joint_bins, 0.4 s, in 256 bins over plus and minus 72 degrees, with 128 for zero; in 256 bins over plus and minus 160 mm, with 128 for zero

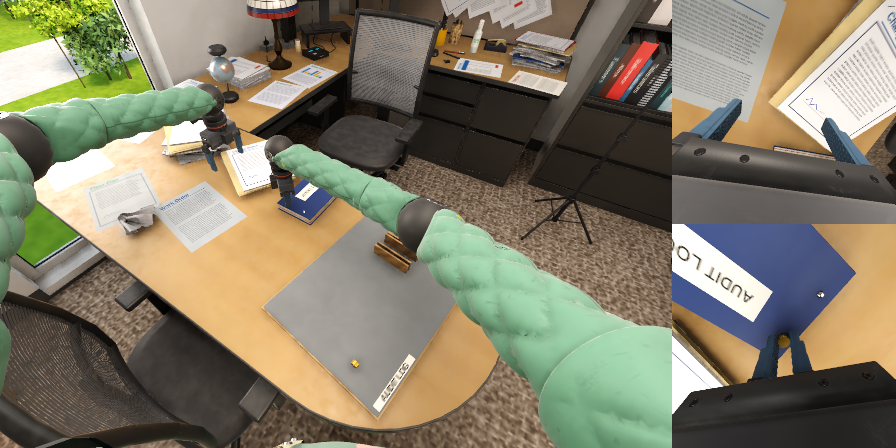R joints 61 -4 -71 50 -126 85 122, 896 198 48, 0 0 -100, -95 -31 0, 17. L joints 82 37 -101 58 92 -73 -100, 992 407 153, 0 0 -100, 85 -52 0, 110. Torso joints 762. Base. Head 2 48. Camera 146 8 783, 66 2 -75, 3 -100 0

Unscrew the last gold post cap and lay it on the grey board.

132 130 118 129 138 124 44 24 128 128 128 128 128 128 128 255 128 128 128 128 128 128
